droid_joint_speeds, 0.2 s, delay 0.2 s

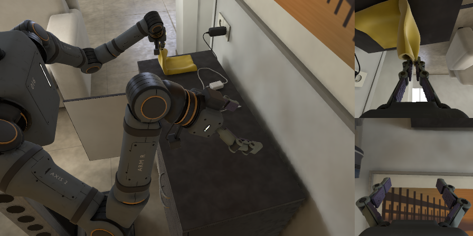R joints 47 29 119 30 -104 14, 597 -299 1265, 85 0 -53, -1 100 0, 106. L joints 26 34 96 0 -108 67, 534 503 991, 16 54 -82, -97 22 -5, 7. Torso joints 724. Camera 388 -619 1671, 13 67 -73, 98 -21 -1

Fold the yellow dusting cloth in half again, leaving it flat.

[0.00, -0.01, 0.00, 0.00, 0.00, 0.00, 0.00, -0.38, 0.25, -0.01, 0.52, 0.07, 0.51, 0.96, 0.000]
